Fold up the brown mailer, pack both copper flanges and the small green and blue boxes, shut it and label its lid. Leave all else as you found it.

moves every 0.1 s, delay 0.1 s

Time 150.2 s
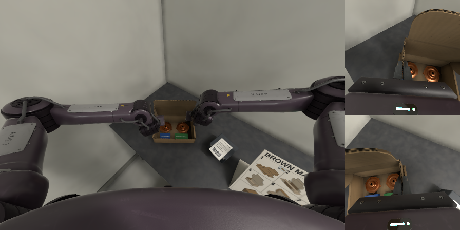C553 R530638355502577563600503493002e597550306 L473637353494565576599497510002e403565301 E500553

R498514487516500500500e499511500 L502513485516501500500e516478514
R499514489515499500500e494503505 L501512488515501500500
R499514490514499500500e483494511 L501512491514501500500
R500513492511499500500 L500511494512501500500
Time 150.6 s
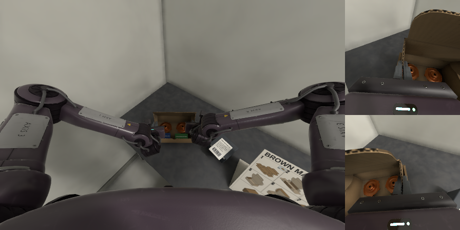C553 R529643351502559581600506494002e593552308 L473643348494544590599495509002e415557309 E500553

R501509495506500499500 L500507496507501500500
hold
hold
hold
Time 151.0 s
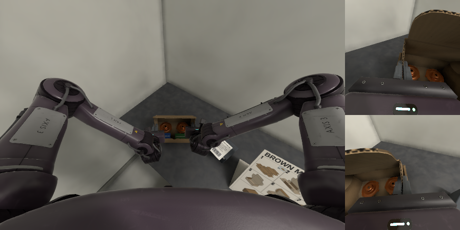C553 R530645350502554584600506494002e589551310 L473645347495538592599494508002e421557311 E500553

R500503498499499500500
R500503498499499500523
hold
hold
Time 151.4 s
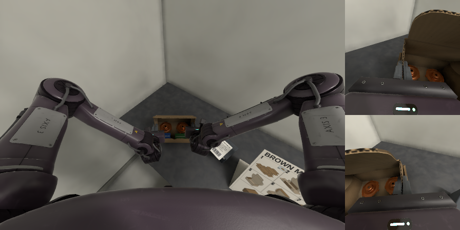C553 R530645350502554584600506494002e588550311 L473645347494538592599494508002e421557311 E500553

hold
R500500500
hold
R500500493
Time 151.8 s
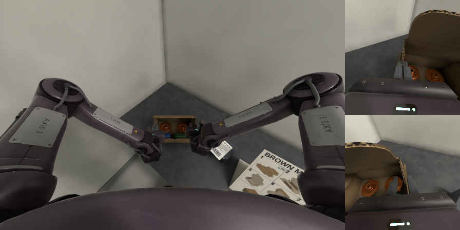C553 R530646350501554584600506495025e588550311 L473645347494538592599494508002e420557311 E500553

R499501482
R499500473
R499499468
R507497476498499496500
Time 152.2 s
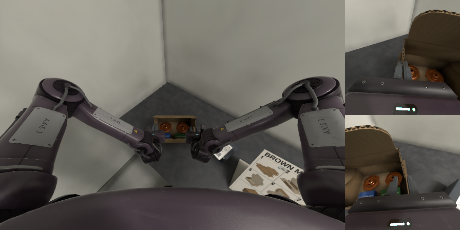C553 R529646339501555584600506495025e590554310 L473645347494538592599494508002e420557311 E500553

R520496493496497490500
R529495504495496487500
R531495506494496486500
R522495504494498489531
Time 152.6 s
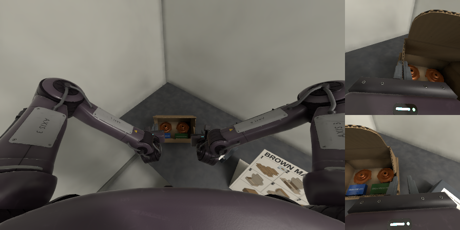C553 R540644339507560580599487501025e599551304 L473645347494538592599494508002e420557311 E500553

R510493504494501496500
R505492504494504500500e522531478
R503491504495505501500e513536482
R504491504495505501500e506533486
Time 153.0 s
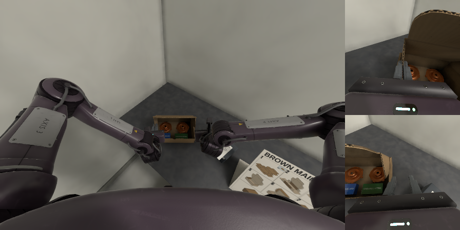C553 R543641341512567574599484498049e609564294 L473645347494539592599494508002e420557311 E500553

R504491505495505501500e499526494
R503491505495505502500e493513503
R498491503495504503500e487484519
R502489504494505502500e482453529
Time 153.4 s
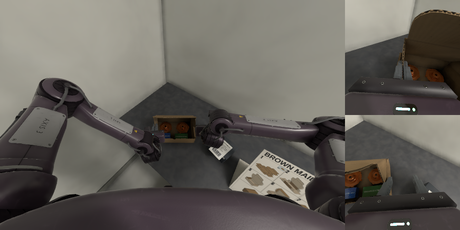C553 R544637343514573567599487493056e606567296 L473645347494538592599494508002e420557311 E500553

R509481508490512503500e482443526
R509472510485520506500e483445517
R502469508484524510500e483450511 Le503497501
R495470506487526513500e483456507
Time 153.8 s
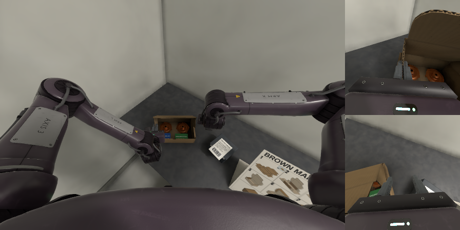C553 R547628347522586547595493469056e599544304 L473646348495539592599494508002e421557311 E500553

R491472504490527514500e486463502
R488473505492527514500e486464500
R485475504492527514500e485468500
R482475504492527514500e483470499
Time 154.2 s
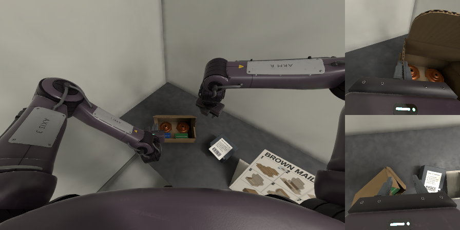C553 R542616350517595526574505433056e593527303 L473645347495538592600494508002e420557311 E500553

R475480503492527513500e477473502
R467486502493528512500e470478505
R456493500494528510500e462485510
R448498499494528508500e458497515
